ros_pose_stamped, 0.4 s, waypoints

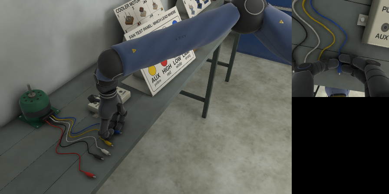R 977 -130 4, 0 0 -100, -14 -99 0, 2, tips 0 -15 158, 15 5 160, -15 12 160. Base. Camera 654 476 725, 23 -74 -63, -96 -29 -1
pose: {position: {x: 0.9767, y: -0.1304, z: 0.0036}, orientation: {x: 0.998, y: -0.069, z: 0.000, w: 0.001}}
gripper: {position: 0.0017}
thumb: {thumb_x: 0.0000, thumb_y: -0.0152, thumb_z: 0.1580}
index: {index_x: 0.0152, index_y: 0.0053, index_z: 0.1595}
middle: {middle_x: -0.0152, middle_y: 0.0125, middle_z: 0.1597}
base: {forward: 0.0000, left: 0.0000, turn_left: 0.000}

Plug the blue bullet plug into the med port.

pose: {position: {x: 0.9767, y: -0.1302, z: 0.0033}, orientation: {x: 0.997, y: -0.077, z: -0.001, w: 0.000}}
gripper: {position: 0.0002}
thumb: {thumb_x: 0.0000, thumb_y: -0.0126, thumb_z: 0.1566}
index: {index_x: 0.0152, index_y: 0.0034, index_z: 0.1585}
middle: {middle_x: -0.0152, middle_y: 0.0106, middle_z: 0.1589}
